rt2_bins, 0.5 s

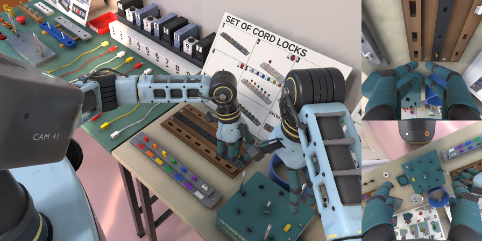R 472 56 249, 0 0 -100, 0 100 0, 112, tips 19 -66 131, 19 66 131, -19 66 131, -19 -66 131. L 505 241 60, 12 -32 -94, 93 37 -1, 12, tips 18 14 131, 19 -14 131, -19 -14 131, -19 14 131. Base. Camera 158 -196 791, 26 63 -73, 92 -40 -2

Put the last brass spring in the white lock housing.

0 128 128 128 128 128 128 0 128 128 128 128 128 128 128 128 128 128 128 128 141 133 123 128 128 128 229 128 128 128 128 128 128 128 128 128 128 128 128 128 128 128
